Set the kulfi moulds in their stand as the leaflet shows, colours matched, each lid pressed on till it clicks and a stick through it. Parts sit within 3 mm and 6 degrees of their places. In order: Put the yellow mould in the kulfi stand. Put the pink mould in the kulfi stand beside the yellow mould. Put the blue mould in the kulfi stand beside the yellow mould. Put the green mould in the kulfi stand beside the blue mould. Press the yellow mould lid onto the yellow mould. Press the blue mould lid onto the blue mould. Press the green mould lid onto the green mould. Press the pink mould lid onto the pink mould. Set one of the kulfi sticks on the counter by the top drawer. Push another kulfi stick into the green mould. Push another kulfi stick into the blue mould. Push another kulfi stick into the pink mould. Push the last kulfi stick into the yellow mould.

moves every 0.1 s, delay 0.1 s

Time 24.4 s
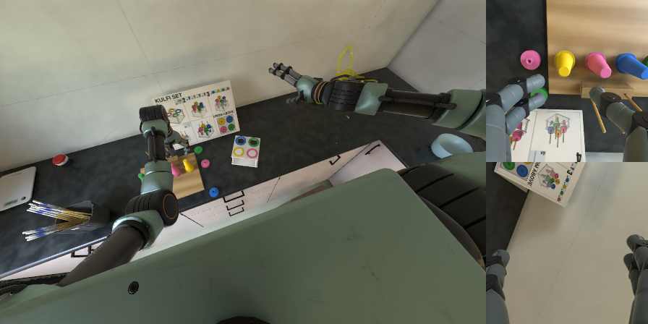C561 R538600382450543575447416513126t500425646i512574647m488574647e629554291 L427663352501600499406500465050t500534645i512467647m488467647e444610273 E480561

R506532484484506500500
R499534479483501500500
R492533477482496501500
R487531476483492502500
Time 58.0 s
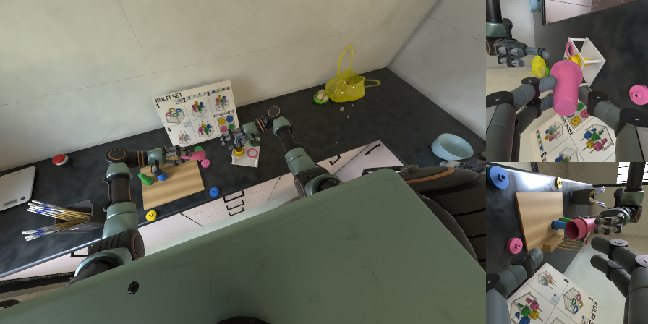C561 R485648352412534468469406486054t500464645i512535647m488535647e557622295 L444651341589534530468594488021t500519645i512481647m488482646e423622249 E480561

R494498491494501514500 L515496497505500486500
R494498491495500513500 L514496497505500487500
R494498492496500511500 L512496497504500488500
R495498493496500509500 L510496497503500490500
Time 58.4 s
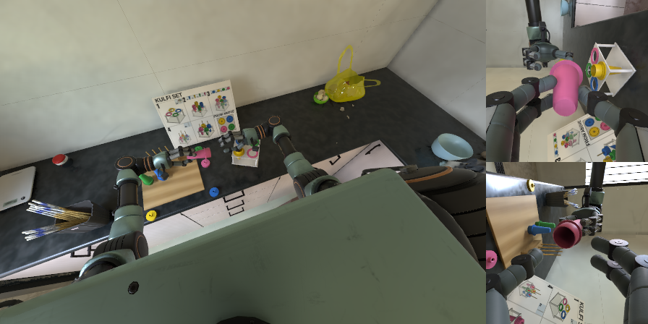C561 R483647349407515467486401493054t500464645i512535647m488535647e556622294 L450649340594514532486599495021t500519645i512481647m488482646e425623248 E480561

R497498494497500508500 L509497497503500492500
R498498495498500506500 L507498497503500494500
R498498496498500504500 L505498498502500496500
hold
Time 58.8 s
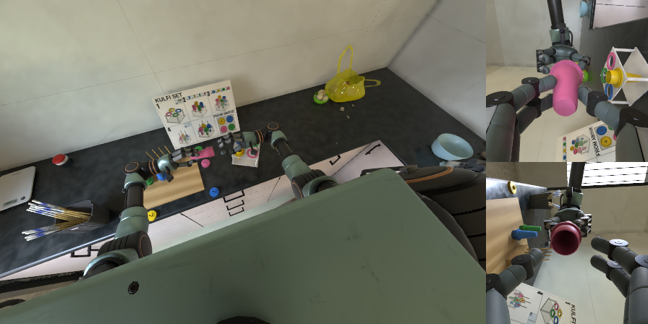C561 R481647346406502467498400498054t500464645i512535647m488535647e555623293 L453648339595501532499600499021t500519645i512481647m488482646e427623249 E480561

R500498499500500501500 L501498499
R500499499
hold
hold
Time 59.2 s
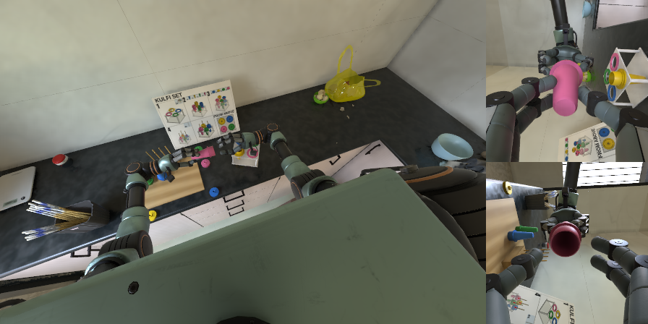C561 R481647346406500467501400499054t500464645i512535647m488535647e554622294 L454648339595499532501600500021t500519645i512481647m488482646e427623249 E480561

R498499498
R496500497
R495500497
R495500497500501500500
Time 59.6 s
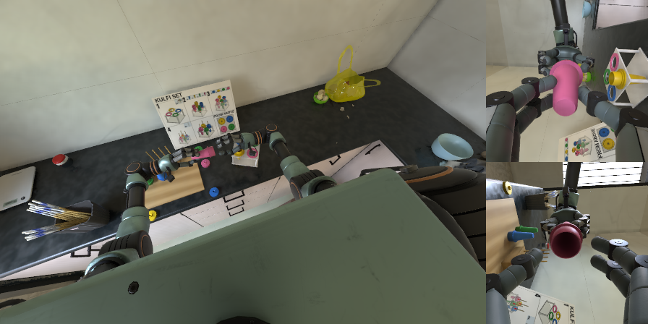C561 R479647346406500467500400499054t500464645i512535647m488535647e553623293 L454648339595499532501600500021t500519645i512481647m488482646e427623249 E480561

R495500497
R495500496
R495499497
R495499497
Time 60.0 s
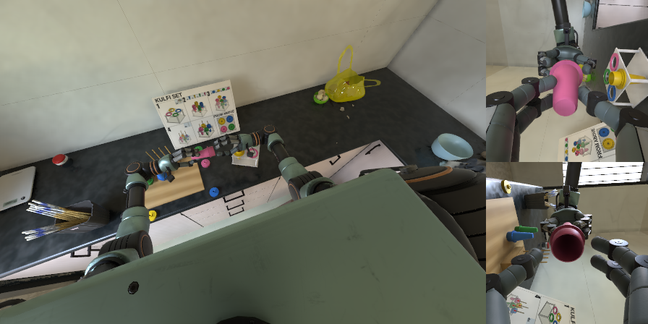C561 R477647345405500468500400499054t500464645i512535647m488535647e552623292 L454648339595499532501600500021t500519645i512481647m488482646e427623249 E480561

R495499497
R495499497
R495499498
R495499497
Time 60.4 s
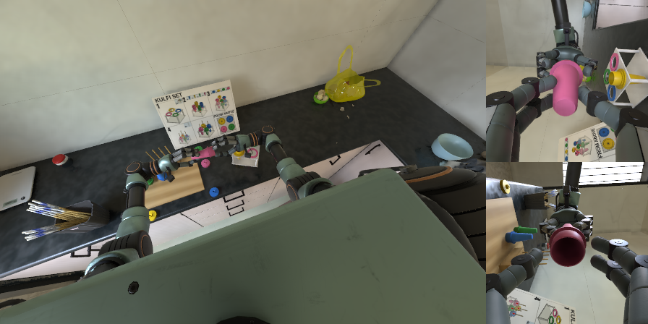C561 R474647344405500467500400499054t500464645i512535647m488535647e551623292 L454648339595499532501600500021t500519645i512481647m488482646e427623249 E480561

R495498497
R495498497
R495499497
R495499497
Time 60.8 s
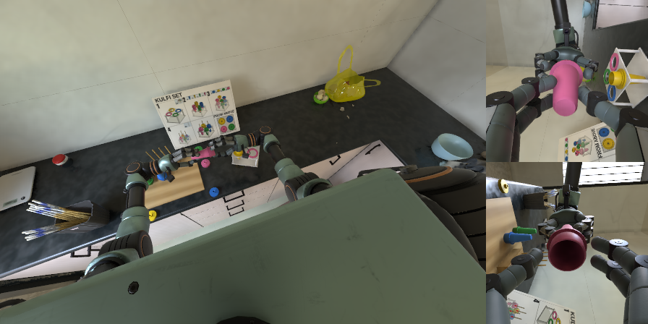C561 R472647344405500468501400499054t500464645i512535647m488535647e550623291 L454648339595499532501600500021t500519645i512481647m488482646e427623249 E480561

hold
hold
hold
Rt500505500i500495500m500495500
hold
